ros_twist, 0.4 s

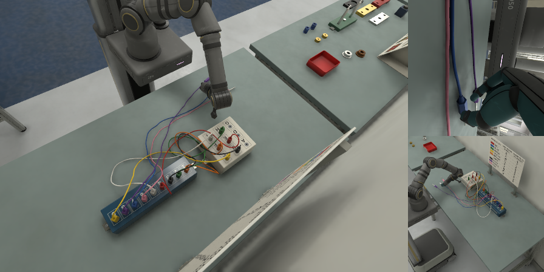R 370 147 21, -20 68 -70, -96 -27 0, 10, tips 12 23 105, 13 56 105, 5 36 61. Base. Camera 804 -329 747, -33 36 -87, 62 78 10

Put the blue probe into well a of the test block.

twist: {linear: {x: 0.004, y: -0.001, z: -0.027}, angular: {x: 0.00, y: 0.00, z: 0.00}}
gripper: {position: 0.010}
thumb: {thumb_x: 0.000, thumb_y: 0.000, thumb_z: 0.000}
index: {index_x: 0.000, index_y: 0.000, index_z: 0.000}
middle: {middle_x: 0.001, middle_y: 0.002, middle_z: 0.002}
cmd_vel: {linear: {x: 0.000, y: 0.000}, angular: {z: 0.000}}
